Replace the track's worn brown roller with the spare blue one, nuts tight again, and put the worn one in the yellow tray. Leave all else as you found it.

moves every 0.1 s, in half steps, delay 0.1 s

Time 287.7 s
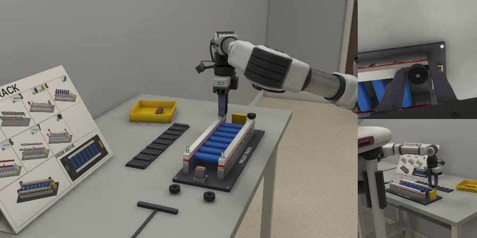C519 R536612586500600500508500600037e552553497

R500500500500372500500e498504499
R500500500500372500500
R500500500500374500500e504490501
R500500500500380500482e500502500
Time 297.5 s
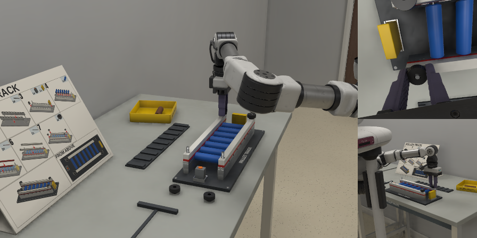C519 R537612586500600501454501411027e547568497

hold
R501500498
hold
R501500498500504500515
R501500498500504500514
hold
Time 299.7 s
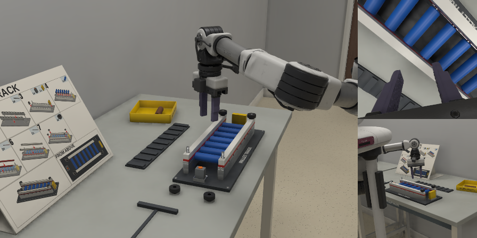C519 R520603545500600500568500427045e569556468

R449500373500390500500
R449500373500392500500
R445500374498392499500
R446500376498392501500
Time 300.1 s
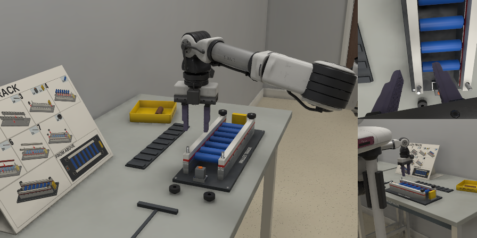C519 R509603519500600500600500495045e578553460

R450504377499390502500
R459516390499394502500
R467534411500400500500
R477556441498408499500
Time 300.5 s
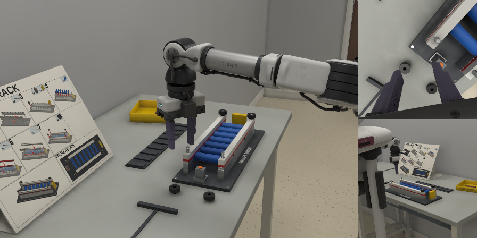C519 R500605496500600500576500565045e582553458

R487572465498416499500
R492570483499434502500
R495554490499454502500
R497532495499472502500
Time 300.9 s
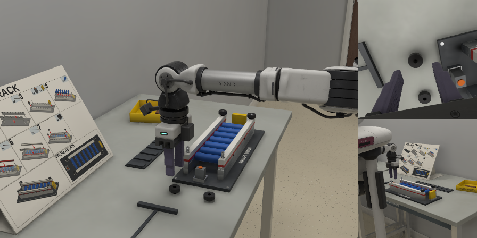C519 R497618489500600500532500595045e581556456

R498514499500488500500
R500502500
hold
hold
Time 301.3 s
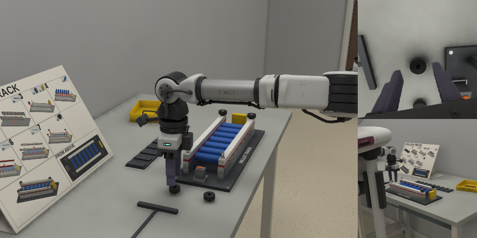C519 R497621488500600500524500597045e581557456

R502510501
R502520501
R502530499
R501534498
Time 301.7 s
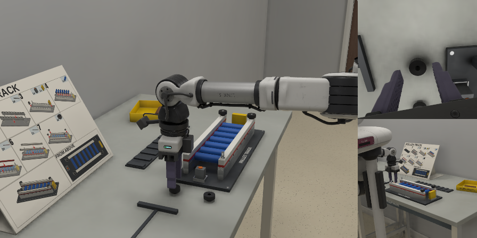C519 R497624488500600500524500597045e581558456

R500528500
R499516502
R500506500
hold
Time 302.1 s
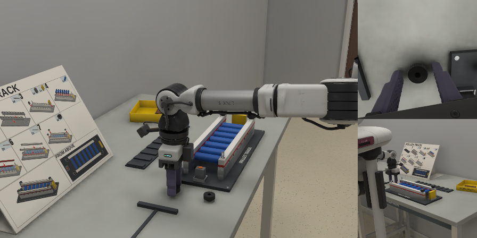C519 R497628488500600500525500597045e581560455

hold
R500500500500500500460
R500500500500500500460
R500500500500500500460
hold
R500500500500500500463
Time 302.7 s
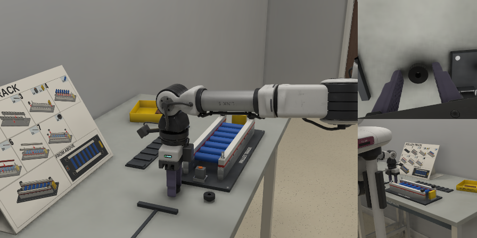C519 R497628488500600500525500597030e581560455

hold
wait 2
R500492500
R500484500
R500476500
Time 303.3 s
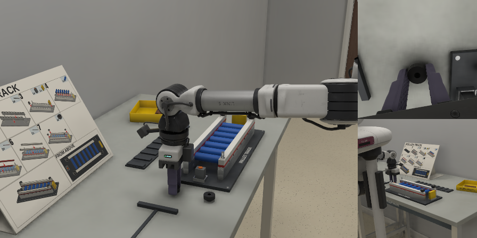C519 R497627488500600500525500597027e581560455

R502472501500498500500
R501466502500492500500
R501458502500484500500
R502436507500472500500
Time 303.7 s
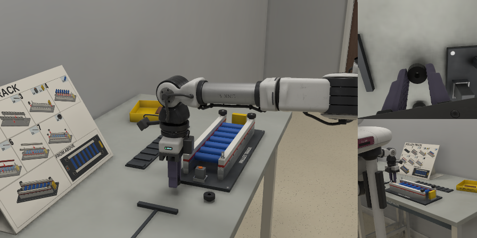C519 R497621488500600500521500598027e582556456

R502414513500458500500e502462513
R505410518500440500500e500468513
R506428521500426500500e498486508
R511458528501412498500e496494505
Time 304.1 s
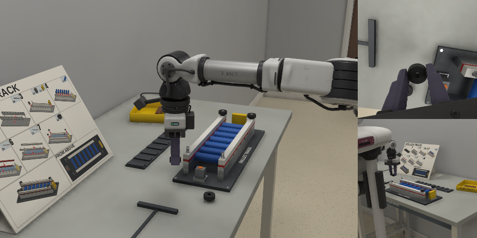C519 R498605491500600500487500599027e582550458

R512484537501402498500e494498505
R513496541500394500500e495502503
R513500541500392500500e496496505
R515500540500390500500e497498503
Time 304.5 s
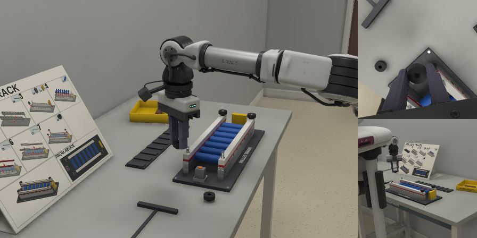C519 R500601498500600500427500569027e582550459

R517502540501390498500e495500503
R517506540500392500500e495500503
R517510542500398500500e491510502
R514518539500416500500e491512502
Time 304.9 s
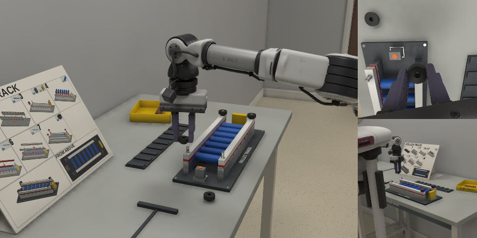C519 R504602506500600500400500500027e581550459

R509524532501438498500
R505522518501464498500
R502514507500484500500
hold
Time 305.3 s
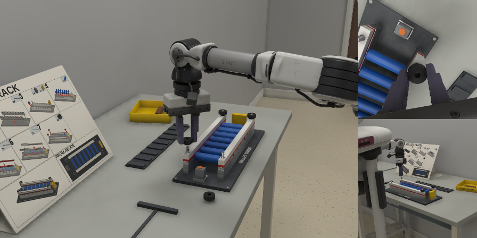C519 R506606512500600500407501463027e579551460

hold
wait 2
R502502501
R502504501500498500500
R500508500
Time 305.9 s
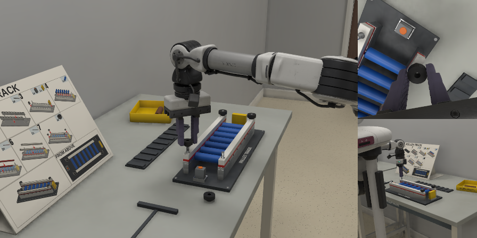C519 R506607512500600500407500462027e579551460

R500510500
R500512500
R500514500
R501514498
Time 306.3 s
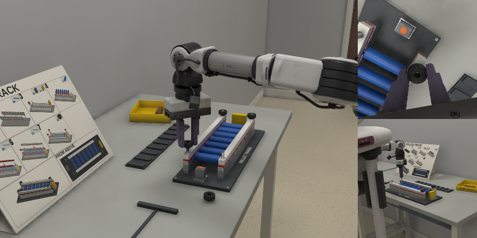C519 R506609512500600501408500461027e579552460

R501510498
R501508498
hold
hold
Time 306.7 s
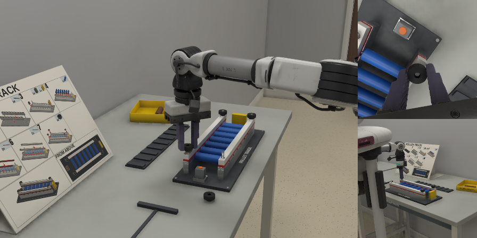C519 R506610512500600501408500461026e579552459

R501506498500550500500
R501504498500598500500
R501504498500626500500
R501506498500628500500
